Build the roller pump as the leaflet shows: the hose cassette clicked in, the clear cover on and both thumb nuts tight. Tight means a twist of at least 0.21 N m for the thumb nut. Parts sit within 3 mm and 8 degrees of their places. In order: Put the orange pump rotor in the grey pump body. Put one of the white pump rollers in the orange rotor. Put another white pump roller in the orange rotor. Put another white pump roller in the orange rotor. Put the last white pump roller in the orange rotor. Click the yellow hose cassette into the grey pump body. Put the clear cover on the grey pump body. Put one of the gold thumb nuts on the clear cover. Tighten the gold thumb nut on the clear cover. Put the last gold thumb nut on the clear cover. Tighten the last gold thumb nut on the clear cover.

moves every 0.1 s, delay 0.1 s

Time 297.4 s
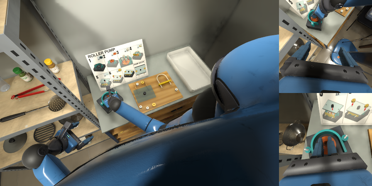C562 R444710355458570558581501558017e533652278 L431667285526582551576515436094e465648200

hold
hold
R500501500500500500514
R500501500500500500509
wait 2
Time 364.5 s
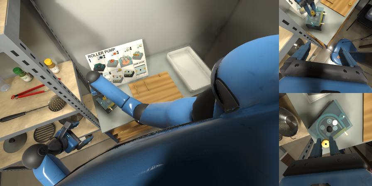C562 R439695344500600501592500539026e504640298 L431667285526582551576515436094e465648200

R488516490499474501500
R496517496500490501500
R500511499
hold
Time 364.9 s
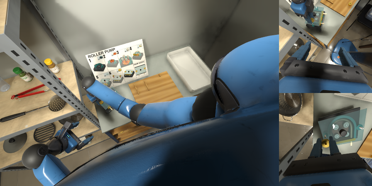C562 R435702341500600500574500567026e502639297 L431667285526582551576515436094e465648200

R501499500500500500500
R500499500
hold
R498500501
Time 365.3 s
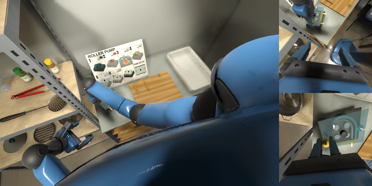C562 R435703341500600500574500567026e502639297 L431667285526582551576515436094e465648200

R497501503
R497501504
R497501504
R497502502
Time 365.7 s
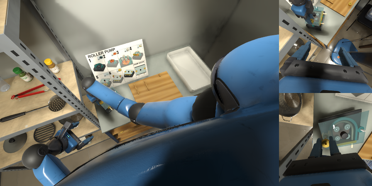C562 R433703342500600500574500567026e500638299 L431667285526582551576515436094e465648200

R498504501
R500505500
R500504500
R500505500
